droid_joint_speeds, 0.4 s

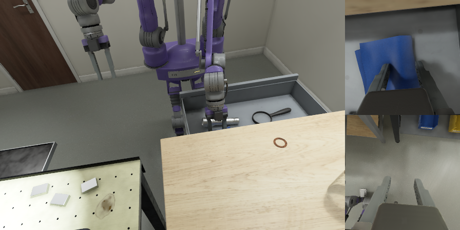R joints 25 -3 87 10 69 -27, 417 -345 309, 26 0 -97, 0 -100 0, 40. L joints -14 34 126 -8 61 16, 574 46 33, 37 0 -93, 0 -100 0, 44. Torso joints 272. Camera 1061 -115 682, -71 -1 -70, 10 99 -12

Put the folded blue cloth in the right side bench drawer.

[0.00, 0.00, 0.00, 0.00, 0.00, 0.00, 0.50, 0.00, -0.31, -0.26, 0.02, 0.02, -0.01, 0.45, 0.000]
